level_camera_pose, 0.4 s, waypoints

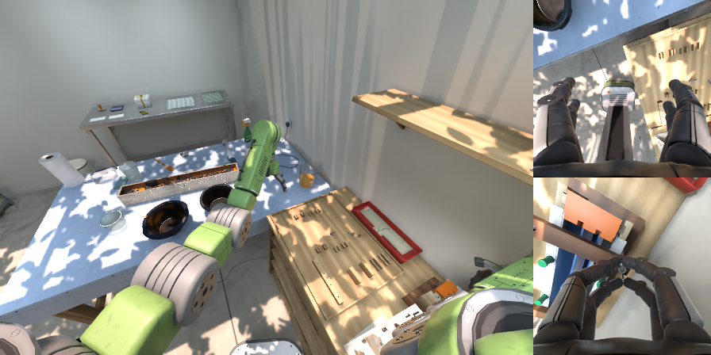R 707 684 168, 0 100 -1, 62 0 79, 0, tips 18 -9 146, 18 7 145, -18 9 145, -18 -6 145. L 0 544 520, 0 100 0, 100 0 6, 126, tips 18 74 147, 18 -74 147, -18 -74 147, -18 74 147. Base. Camera 837, 0 68 73, 100 0 0
R677671292500600499562500579000t500500500i500500500m500500500r500500500 L500636380500600500600500506126t500500500i500500500m500500500r500500500 B500500500

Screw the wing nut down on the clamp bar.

R677671292500600500562500579014t500490500i500510501m500510501r500490501
